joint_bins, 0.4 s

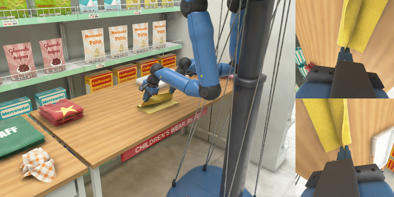R joints -51 -12 115 -23 -89 -33, 356 -17 877, 45 -7 -89, 88 -13 46, 3. L joints -2 -24 125 3 -74 -97, 387 192 880, 45 -7 -89, -88 13 -46, 4. Torso joints 737. Base. Camera -518 1152 1454, 62 -67 -40, -74 -68 -1

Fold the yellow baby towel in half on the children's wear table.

115 122 123 117 137 145 7 130 116 124 131 152 124 5 128 128 128 128
